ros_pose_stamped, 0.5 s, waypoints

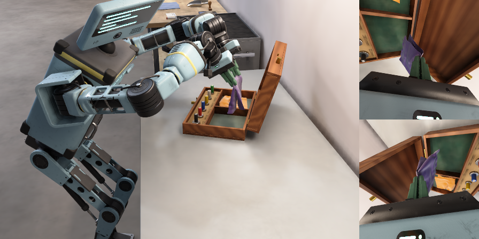R 644 -47 220, 53 24 -81, -84 8 -53, 2. L 653 48 220, 48 -35 -81, 84 -8 53, 2. Base. Camera 724 -1434 794, -18 87 -47, 98 19 -4
right_pose: {position: {x: 0.6438, y: -0.0473, z: 0.2196}, orientation: {x: -0.670, y: 0.675, z: -0.106, w: 0.289}}
right_gripper: {position: 0.0022}
left_pose: {position: {x: 0.6528, y: 0.0485, z: 0.2198}, orientation: {x: 0.729, y: 0.610, z: 0.077, w: 0.301}}
left_gripper: {position: 0.0025}
base: {forward: 0.0000, left: 0.0000, turn_left: 0.000}

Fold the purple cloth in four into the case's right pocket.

right_pose: {position: {x: 0.6438, y: -0.0475, z: 0.2196}, orientation: {x: -0.670, y: 0.675, z: -0.106, w: 0.288}}
right_gripper: {position: 0.0000}
left_pose: {position: {x: 0.6529, y: 0.0489, z: 0.2199}, orientation: {x: 0.729, y: 0.610, z: 0.077, w: 0.301}}
left_gripper: {position: 0.0002}
